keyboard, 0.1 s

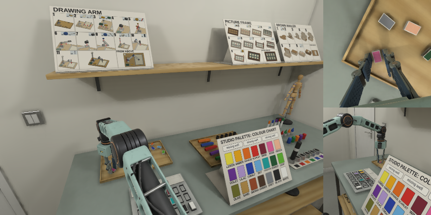R -282 634 618, 0 100 0, 40 0 92, 29. Base. Camera 667, 0 39 92, 100 0 0

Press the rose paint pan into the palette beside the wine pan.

> x17
